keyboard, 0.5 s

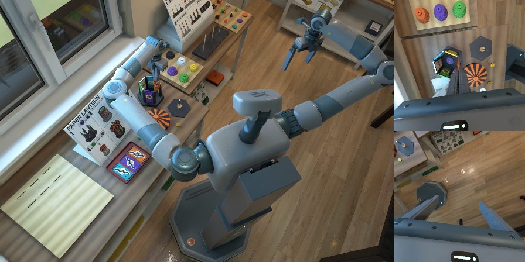R 583 1015 984, 0 100 0, 91 0 42, 128. L -110 1264 1045, 1 100 0, 85 0 -53, 3. Base. Camera 1490, 8 87 49, 100 -9 0

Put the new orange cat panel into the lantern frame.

L> d1 f29 w1 x3
